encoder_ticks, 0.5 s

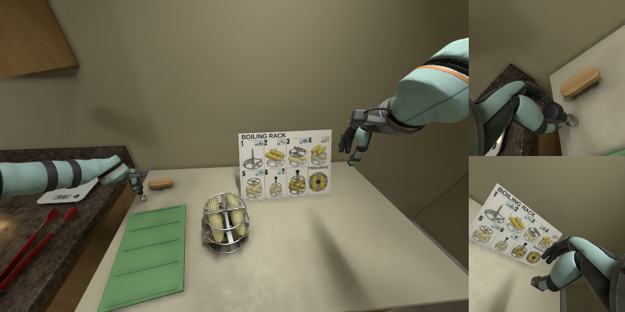R joints 139 99 -108 131 -123 98 -135, 394 -303 1228, 0 0 -100, 94 -34 0, 36, tips 13 15 105, 20 63 105, 5 64 105. L joints 90 67 -108 86 -133 50 -112, 596 354 954, 0 -1 -100, -94 -35 0, 31, tips 13 -17 104, 21 -61 105, 5 -61 105. Torso joints 300. Base. Camera 119 -8 1444, 80 -7 -60, -8 -100 1
3630,3177,819,3537,649,3167,517,36,13,15,105,20,63,105,5,64,105,3068,2807,820,3028,537,2617,774,31,13,-17,104,21,-61,105,5,-61,105,300,0,0,2048

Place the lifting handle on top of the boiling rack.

3630,3180,819,3538,648,3168,516,36,13,15,105,20,63,105,5,63,105,3138,2829,815,3078,546,2706,763,16,15,-37,100,19,-50,103,5,-51,102,300,0,0,2048
